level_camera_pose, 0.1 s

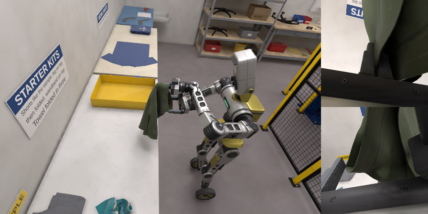R 134 749 820, -99 -5 -12, -12 0 99, 110. L 63 648 878, -98 12 14, -15 0 -99, 4. Base. Camera 2010, 7 68 73, 99 -11 0
R533687455401495488488500599110 L516662470402512514485500401004 B500500500

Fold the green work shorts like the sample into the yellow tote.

R533687460401495488488500599110 L516662470402512514485500401005
